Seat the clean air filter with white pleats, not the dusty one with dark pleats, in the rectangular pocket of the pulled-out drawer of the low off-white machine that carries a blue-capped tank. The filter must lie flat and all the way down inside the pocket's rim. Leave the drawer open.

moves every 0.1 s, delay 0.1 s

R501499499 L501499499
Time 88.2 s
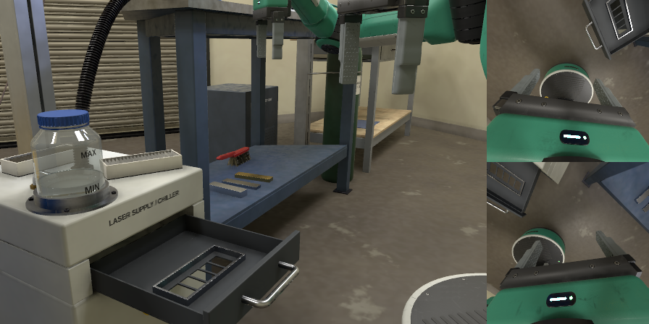C516 R516509495500600500476500597110e568494561 L540514375500600500477500597110e573498298

R499499498
R495500497e496499498 L501499500
R487502494500499500500e491496494
R479503490500498500497e485494489
R473506486500498500500e481491486
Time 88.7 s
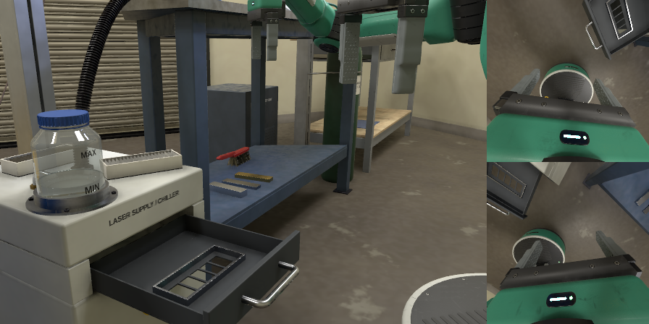C516 R512510493501600500475500597107e566493560 L540514375500600500477500597110e573498298

R468508485500498501500e480489485
R463509485500497501500e477493481
R461510483500496501496e475495477
R458512481500496501500e473496473
R455513480500496501500e472499469
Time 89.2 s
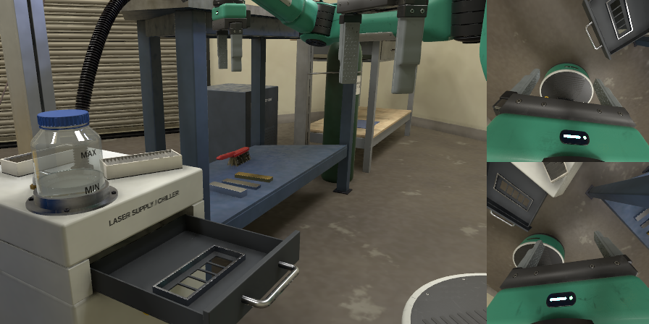C516 R492516485501600500470500595103e554488551 L539514375500600500477500597110e573498298

R455515481500496501500e472502467
R458518481500496501496
R461518483500496501500
R463517485500495501500
R467519485500495501500
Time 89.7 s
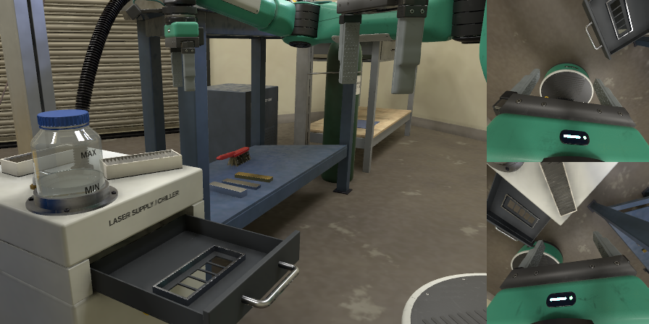C516 R468525476501600500463501593099e540489534 L540514375500600500477500597110e573498298

R471520484500496501495
R476520486500496501500
R479520490500496501500
R482519492500496501500
R485518493500496501497
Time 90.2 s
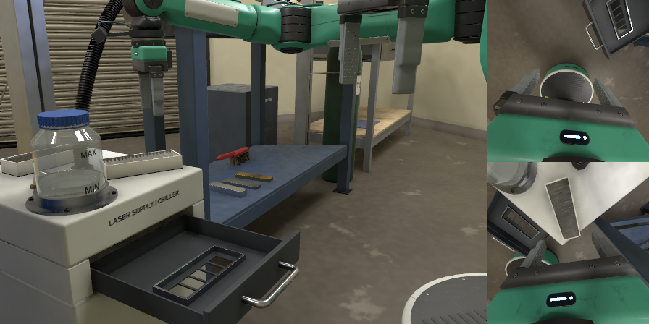C516 R453537469501600500455501589094e532493519 L540514375500600500477500597110e573498298

R489517494500496501500
R493515495500497501500
R495511497500498501500
R496509498500498500500
R497507499
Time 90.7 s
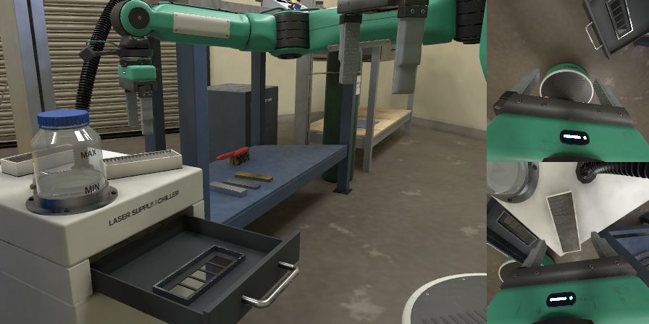C516 R448545467500600500450500587091e530496512 L540514375500600500477500597110e573498298

R499504499500499501500
R500501499
hold
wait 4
R502498499
hold
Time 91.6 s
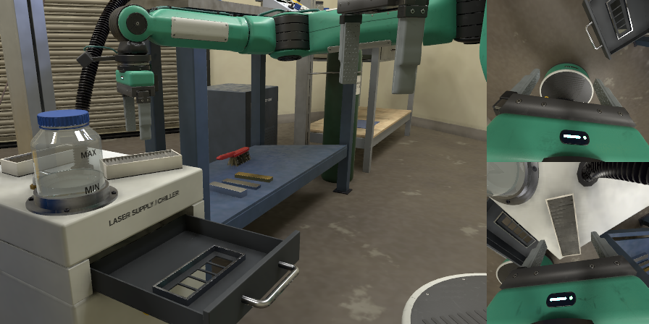C516 R447547467500600500449500586091e530497511 L540514375500600500477500597110e573498298

hold
hold
R502501500
R502503499501500500496e499499496
R502507499e499500496
R502509499500500500500
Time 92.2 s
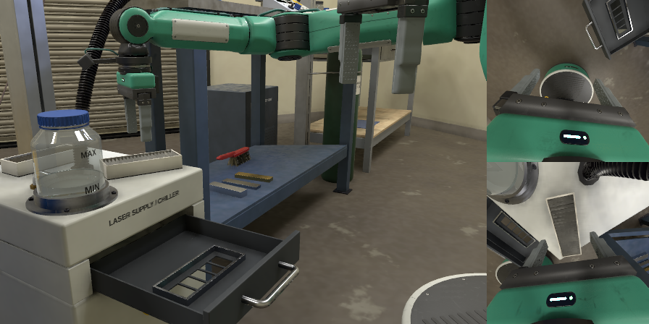C516 R447548466500600500449500586087e530497511 L540514375500600500477500597110e573498298

R503514500
R502515500500500500496
R502515499
R502515498
R502514498
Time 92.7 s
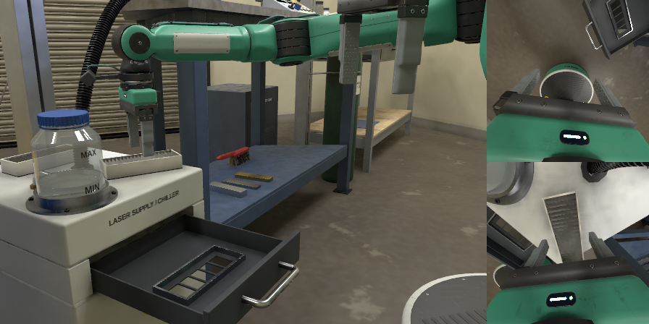C516 R448557466500600500449500586083e530500511 L540514375500600500477500597110e573498298

R501512499500500500497
R501510500
R501506500
R501502500
hold
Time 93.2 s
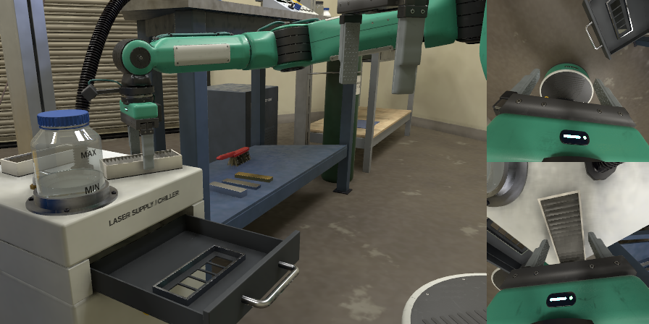C516 R448563466500600500449500586080e530503510 L540514375500600500477500597110e573498298

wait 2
R501498499500500500494
hold
R501499500500500500494
R501499500
R501499500500500500494
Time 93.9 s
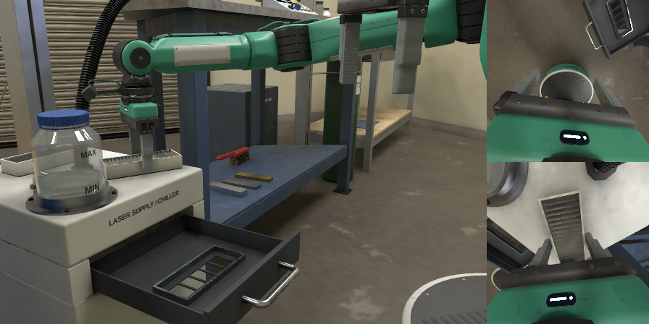C516 R448563466500600500449500586069e530503509 L540514375500600500477500597110e573498298

hold
R501498500500500500494
hold
R501499499500500501494
hold
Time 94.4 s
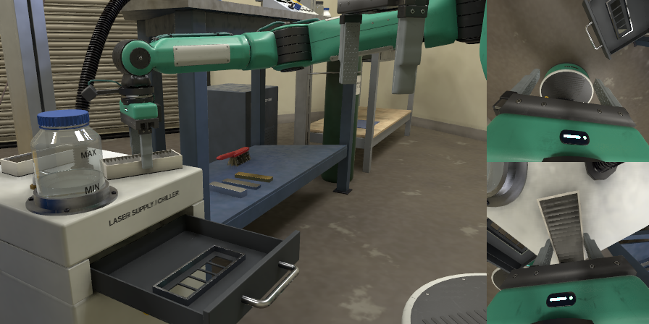C516 R448563466501600500449500586060e530503509 L540514375500600500477500597110e573498298

R501499500500500500500
hold
hold
hold
R501497500
R501495500
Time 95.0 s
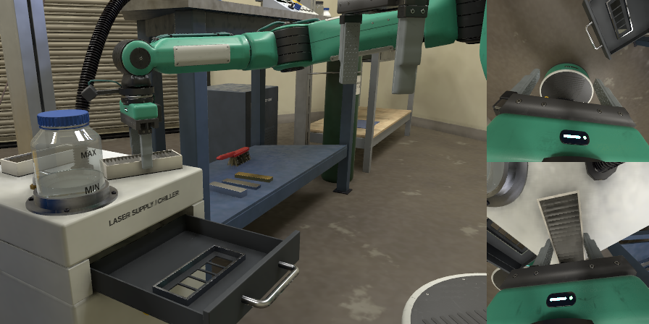C516 R448563466500600500449500586059e530503509 L540514375500600500477500597110e573498298

R501491500500499500500
R502488500500498500500
R502486499
R503485499500498500500
R505484497500497500500
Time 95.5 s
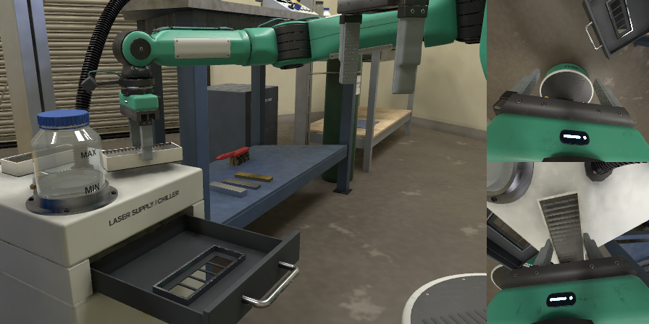C516 R448558466500600500447500585059e530502510 L540514375500600500477500597110e573498298

R506484496500497500500
R508483496500498500500
R510483494500497500500e501493504
R513484491500496500500e500491504
R516486489500496500500e501496504
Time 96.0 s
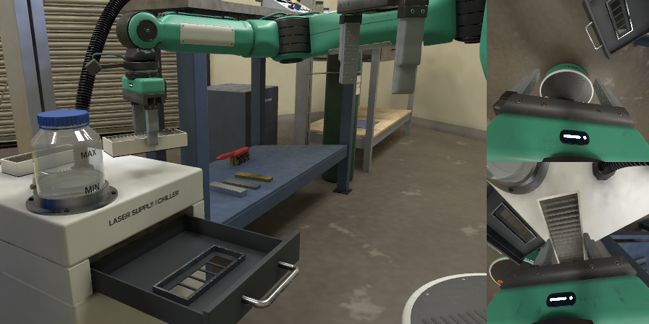C516 R452550463500600500442500581059e531498513 L540514375500600500477500597110e573498298

R518488487500497500500e501500503
R521490485500496500500e501501503
R524492481500495499500e501500502
R526493478500496499500
R526495474500496500500
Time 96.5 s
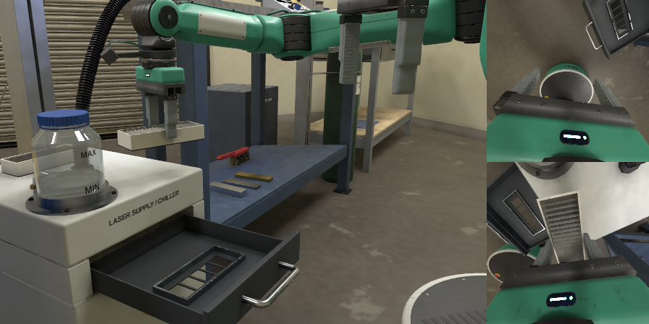C516 R463545454500600500436500577059e532497517 L540514375500600500477500597110e573498298

R526497472500495500500
R525501472500495500500
R524505472500495500500
R521510471500495499500
R518512471500496499500e496505485
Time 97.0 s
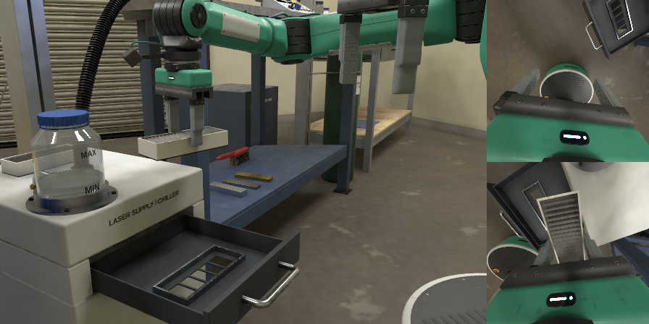C516 R476546439500600501429499570059e531499514 L540514375500600500477500597110e573498298

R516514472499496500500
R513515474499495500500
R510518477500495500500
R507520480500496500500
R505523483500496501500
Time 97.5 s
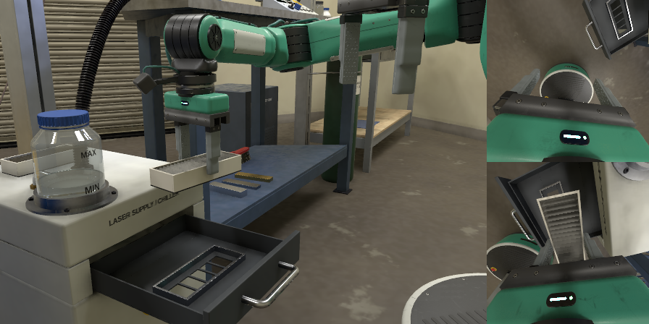C516 R483555425501600501423500564059e529503506 L540514375500600500477500597110e573498298

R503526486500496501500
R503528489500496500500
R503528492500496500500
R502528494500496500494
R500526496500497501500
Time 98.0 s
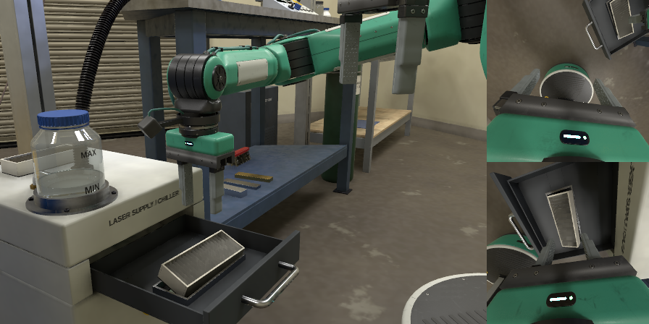C516 R484571418500600501419500558054e529511500 L540514375500600500477500597110e573498298

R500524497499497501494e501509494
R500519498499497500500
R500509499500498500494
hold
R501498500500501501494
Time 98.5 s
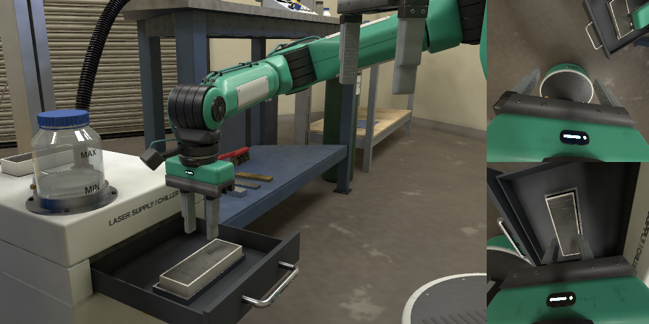C516 R484580417500600500416500554038e530515497 L540514375500600500477500597110e573498298

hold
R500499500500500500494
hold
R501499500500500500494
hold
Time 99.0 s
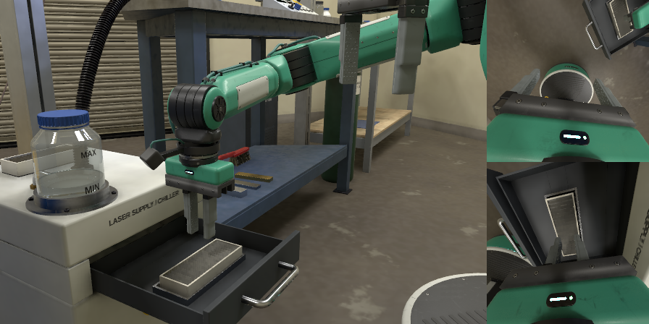C516 R484580417500600500416500555020e530515497 L540514375500600500477500597110e573498298

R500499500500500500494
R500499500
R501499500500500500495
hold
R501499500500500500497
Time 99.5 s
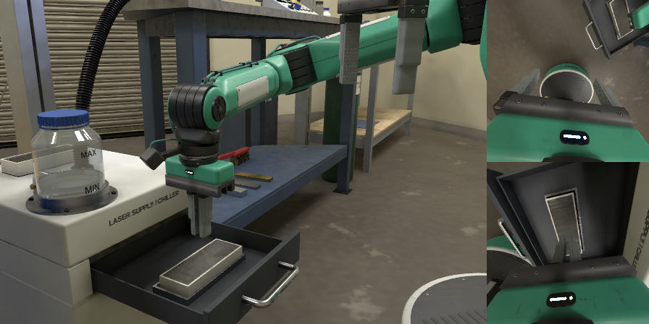C516 R484580417500600500416500555008e530515497 L540514375500600500477500597110e573498298

hold
R500498500500500500540
R501495501500500500540
R501490501500500500540
R501483501500500500540
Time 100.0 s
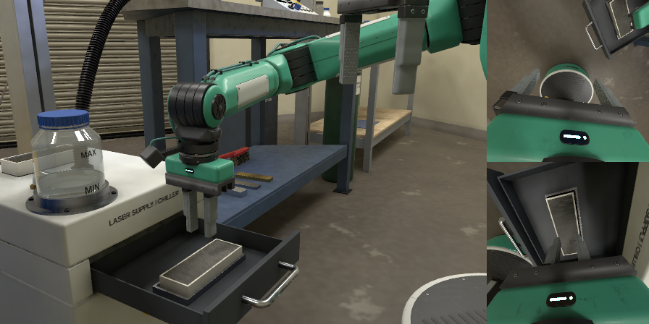C516 R484579417500600500416500555040e530515497 L540514375500600500477500597110e573498298

R501476501500500500540
R501472503500500501540
R502469506500500500523
R505466508
R507464510500500500500
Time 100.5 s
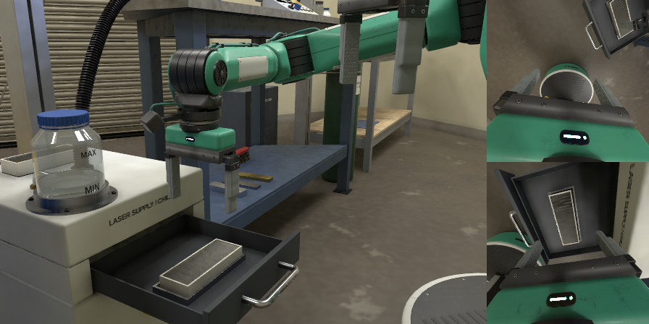C516 R484565419500600500416500555110e529510500 L540514375500600500477500597110e573498298

R509466512e500484514
R509467515e501484516
R510470517e502487516
R510473517
R509477516
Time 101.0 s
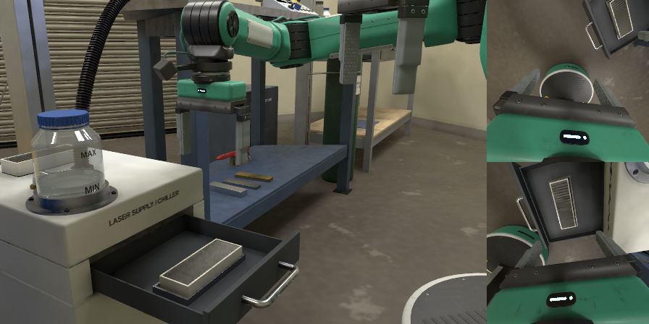C516 R489548427500600500416500555110e530502509 L540514375500600500477500597110e573498298

R508481513
R507487509
R505492505
R503496502
hold
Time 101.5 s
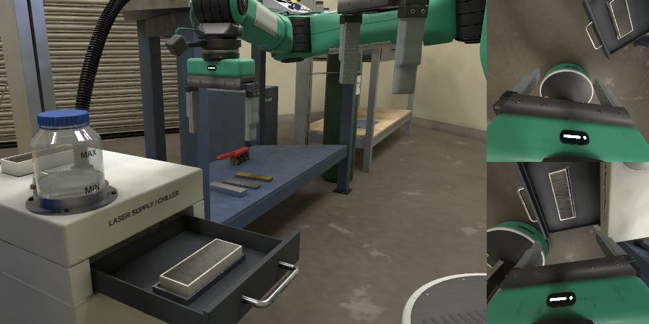C516 R492540432500600500416500555110e532498515 L540514375500600500477500597110e573498298

hold
hold
hold
hold
hold
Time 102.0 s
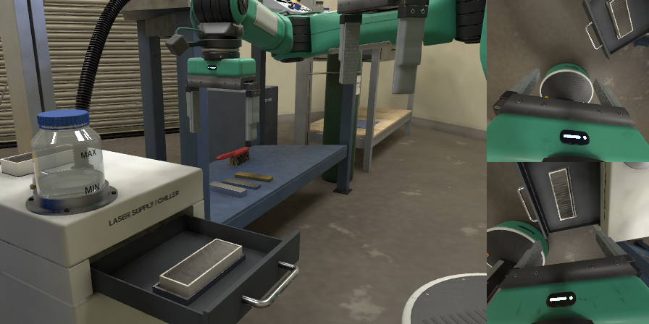C516 R492540432500600500416500555110e532498515 L540514375500600500477500597110e573498298

hold
hold
hold
hold
hold
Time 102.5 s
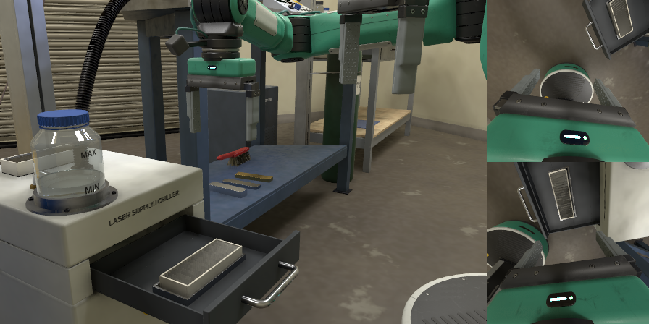C516 R492540432500600500416500555110e532498515 L540514375500600500477500597110e573498298

done
